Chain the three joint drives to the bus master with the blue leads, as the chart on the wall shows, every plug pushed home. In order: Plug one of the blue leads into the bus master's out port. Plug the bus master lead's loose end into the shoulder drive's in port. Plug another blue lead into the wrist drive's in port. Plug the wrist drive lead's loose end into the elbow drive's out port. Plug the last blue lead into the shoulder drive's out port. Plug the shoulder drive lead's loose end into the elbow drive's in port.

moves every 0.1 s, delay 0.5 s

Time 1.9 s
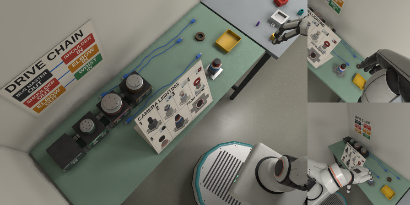C570 R642707380500600500418500557136t521485675i530648677m506649678r482650673l460647646e641659269

hold
R500500499 B501503500
B505510500
B510519500
R497499499 B515529500
B519537500
R498499499 B522545500
B525551500
B528556500
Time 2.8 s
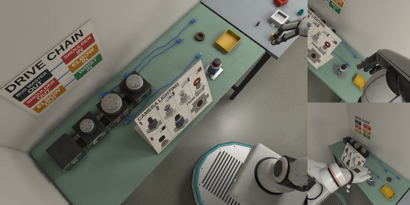C570 R638707378500600500418500557136t521485675i530648677m506649678r482650673l460647646e636659267

B530559500
B530560500
B530559499
B529558499
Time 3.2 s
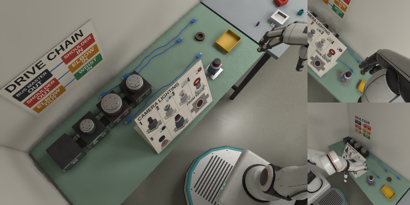C570 R620707368500600500418500557136t521485675i530648677m506649678r482650673l460647646e618659257

B527554500
B525550500
B522543500
B518535500
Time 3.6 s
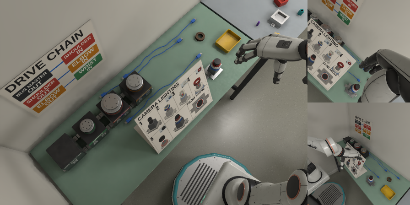C570 R594707355500600500418500557136t521485675i530648677m506649678r482650673l460647646e593659243

B513526500
B508517500
B504507500
hold
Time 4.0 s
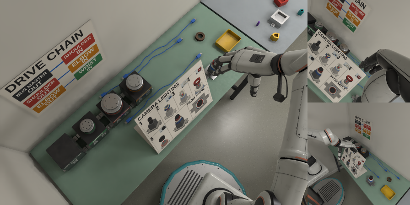C570 R572706343500600500418500557136t521485675i530648677m506649678r482650673l460647646e571659232

hold
hold
hold
hold
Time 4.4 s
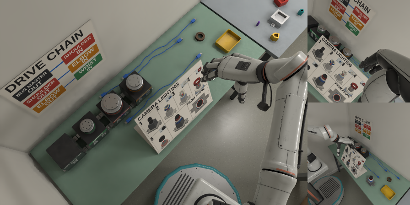C570 R564706339500600500418500557136t521485675i530648677m506649678r482650673l460647646e563659227

Ri499500500m500493500r500499500
Ri496500500m500459494r500474501l501492504
Ri494500500m501425465r501432485l504456508
Ri493500499m503429440r503414443l509416484
Rm504461439r503442428l509421443
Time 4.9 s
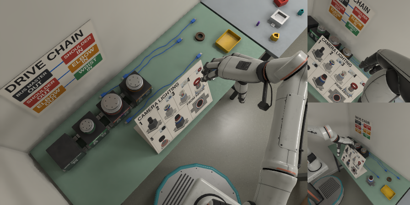C570 R565706339500600500418500557136t521485675i530648677m506649678r482650673l460647646e563659228

Rm502488464r502480443l507459437
Rl501494459
Rl500502490
R498500500500501500500t500502500i500499500m500500499r500500498l501502494
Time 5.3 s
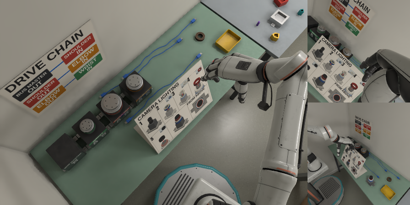C570 R565706339500600500418500557105t521484675i524647677m507573642r483577652l463595652e563659228

R482501499502509501500t500507501i500494500
R464503499503518501500t500512501i500491500l500501497
R455504496505522501500t500515501i500492499l500500499
R455506496506523501500t500513500i500491499
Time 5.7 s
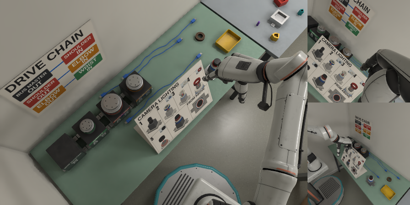C570 R565706339500600500418500557097t521484675i522643678m509562606r485557595l470554588e563659228

R458506495506522501500t500512500i500489500
R462506494505520501500t500512500i500488500
R467506493505518501500t500512500i500488500
R469506492505517502500t500511500i500489495
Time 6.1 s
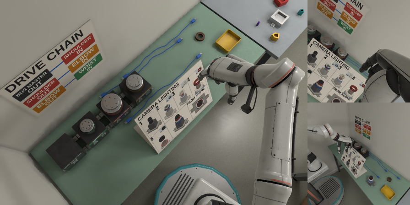C570 R553708339500600503432498574079t522497677i522633678m509562606r485557594l469555585e561659216

R470507490504516502500t500509496i500488487
R472509489504515501500t500509490i502488479
R473510489504515501500t501510483i500496491
R473511488503516501500t500506488i501497492
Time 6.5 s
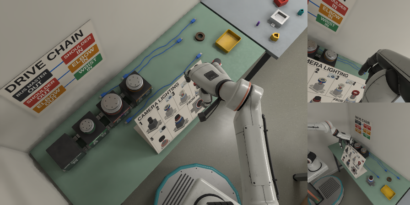C570 R537711337501600508458493591056t522513677i522618678m509562606r485557594l469555585e564661203

R474512487503516502500t500504490
R474514487503516502500t501505493i500499501r500500499
R474518485503518502500t501508494i499497504m500500497r500500497l501501497
R473524482503520502500t500500502i500499499m500500499r500500499l501500500
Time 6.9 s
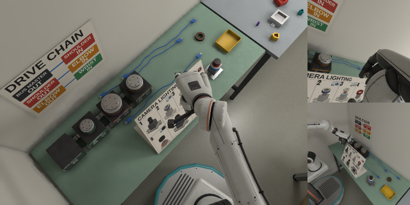C570 R524715333502599513481487597034t522527666i523602660m509562606r485557594l469555585e571663198

R473530478503522502500t499501504i501495495m500500498r500500498l501500499
R475537476504525503500t500504502i502493494m500500495r500500496l500500496
R479542474505527504500t500498498i500502499m500500499r500500499l500500499
R484546473506527504500t501497497i499505501m500500503r500500503l500500502
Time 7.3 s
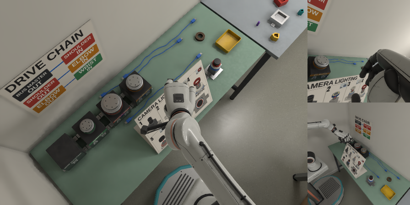C570 R513721328503598518507482598026t523534655i523601661m509562605r486557593l470556584e578663203

R488548473507526504500m500500505r500500503l500500503
R490549474508526503500r500500502l501500502
R491548475508526503500
R492548476508526503500
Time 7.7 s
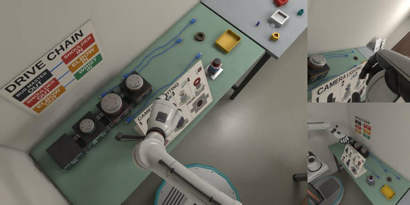C570 R502736318506597525543475587021t523536657i524595655m509562601r486557590l469556581e573660215

R493549477509526502500
R495548479510525501500
R496548481510525500500
R497549486510524499500
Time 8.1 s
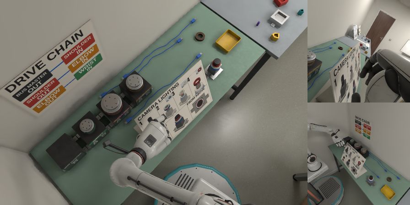C570 R497755308512593536573468560028t523532655i523601656m509562606r486557593l470556584e554659226

R498549491510523498500
R501543497507517498500
R503537500503511499500
R504521501500506500500
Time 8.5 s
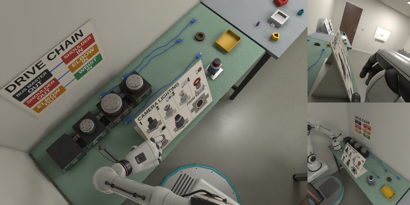C570 R494775299525585545589462523028t523532655i523601656m509562606r486557594l470556584e526667234

R503508500
hold
hold
hold
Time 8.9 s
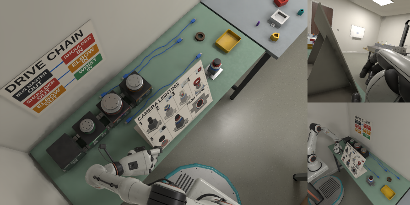C570 R494793297540578548590457494028t523532655i523601656m509562606r486557594l470556584e505682242

hold
hold
R502499500
hold
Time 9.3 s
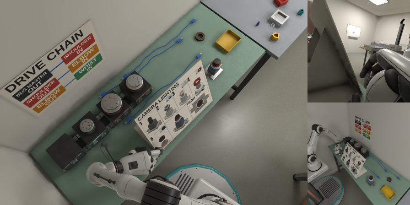C570 R495795297541578547590457493028t523532655i523601656m509562606r486557594l470556584e504684243

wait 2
R507501504
R513502508
R516503510
R517503510
R516503509
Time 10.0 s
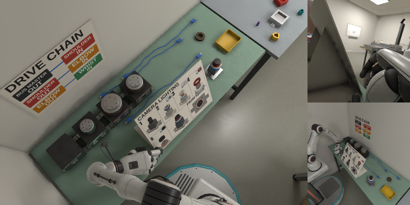C570 R495795297541578547590457493028t523532655i523601656m509562606r486557594l470556584e504683243

R515503509
R514503508
R513502504
R511499499
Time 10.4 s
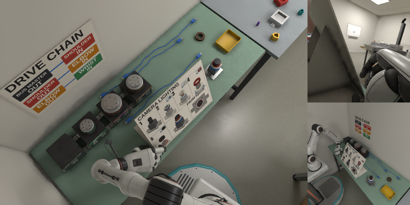C570 R501797301541579546590457493028t523532655i523601656m509562606r486557594l470556584e506682245

R511496494
R511496492500499500500
R511498491
R513499489500498500500
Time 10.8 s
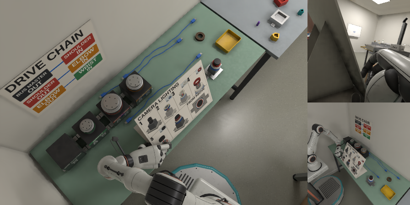C570 R507798304541579546590457493028t523532655i523601656m509562606r486557594l470556584e508681247

R515499488500497500500t500500499
R516499487
R515499487500498500500
R515500488500498500500
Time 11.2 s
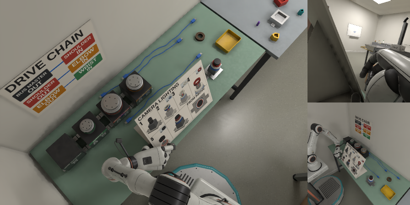C570 R511797301540579547590458494028t523532655i523601656m509562606r486557594l470556584e511679245

R515500489500498500500t499501500
R513500490499498500500
R511499492499499500500
R506499495
